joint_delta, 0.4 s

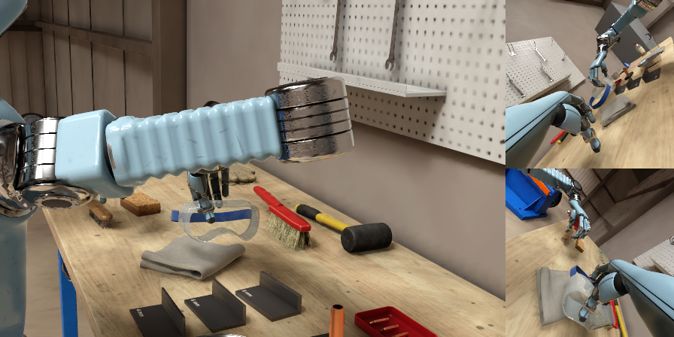R joints 64 99 -62 137 58 -39 37, 470 -204 134, 11 -17 -98, 83 55 0, 46, tips 16 60 128, 25 124 128, 6 121 128, -11 118 122, -27 121 106. L joints 52 30 -4 62 97 -90 -69, 580 76 102, 1 -34 -94, -3 94 -34, 40, tips 16 -61 127, 25 -118 127, 6 -117 127, -12 -118 123, -27 -120 106. Torso joints 400. Camera -568 -681 498, 91 34 -24, 36 -93 2

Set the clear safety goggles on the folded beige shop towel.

R505424474548378424612485t500505500i499495500m500497499r500499500l500500500 L501501501502501499503499t500500500m500499500r500500500l500500500 T498
